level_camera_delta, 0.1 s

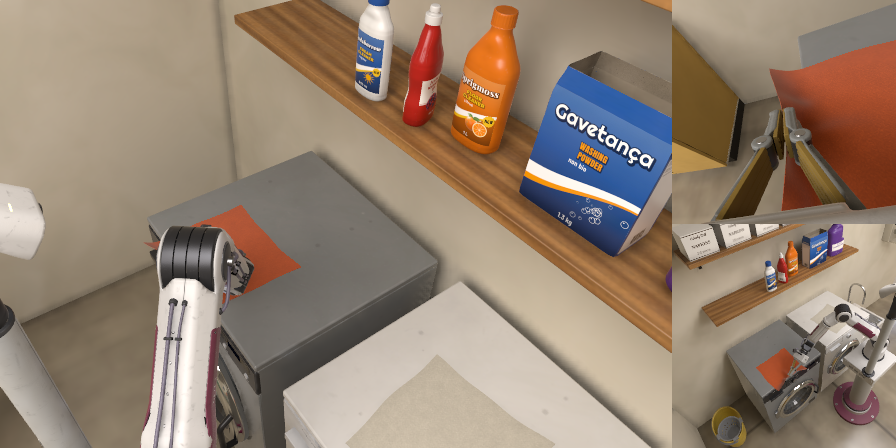R -356 1058 951, -63 52 58, 74 16 65, 1. Camera 1117, 3 69 72, 100 -4 0

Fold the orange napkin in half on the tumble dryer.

R513498509485499521499
